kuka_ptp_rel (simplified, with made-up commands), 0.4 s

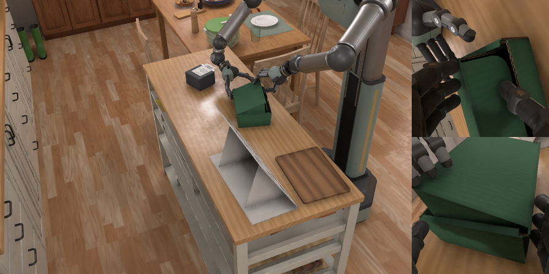R joints 58 34 -99 53 -32 65 125, 528 -112 73, -17 93 -31, 97 10 -23, 120, tips 0 -70 145, 23 68 147, 0 68 147, -23 67 147. L joints 72 34 -123 117 4 -42 81, 458 -37 111, 49 -56 -67, -45 50 -74, 44, tips 0 31 145, 23 -32 147, 0 -30 146, -23 -30 146. Torso joints 925. Base. Camera 1268 1581 1259, -23 -74 -63, -93 35 -7

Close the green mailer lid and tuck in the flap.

R: GRIP(119.1)
R: SET_ring({ring_x 0.0, ring_y 0.2, ring_z -0.9})
L: PTP_REL {A1 -0.05, A2 -0.19, A3 0.11, A4 -0.29, A5 -0.52, A6 0.00, A7 0.31}
L: GRIP(44.6)
L: SET_index({index_x 0.0, index_y 1.3, index_z 0.0})
